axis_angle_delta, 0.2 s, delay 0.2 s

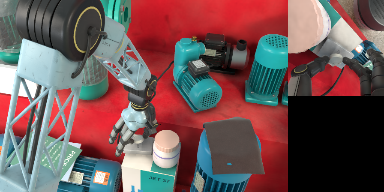R 602 -126 12, 6 5 -100, -65 76 0, 36, tips 0 -31 176, 30 95 176, 0 28 178, -30 95 176. Camera -143 -318 906, 73 17 -67, 23 -97 0

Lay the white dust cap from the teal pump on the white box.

position: 0.0 0.0 -1.0; gripper: 2.1; thumb: 0.0 0.6 -0.1; index: 0.0 -0.1 0.0; middle: 0.0 -0.9 -0.2; ring: 0.0 -0.1 0.0
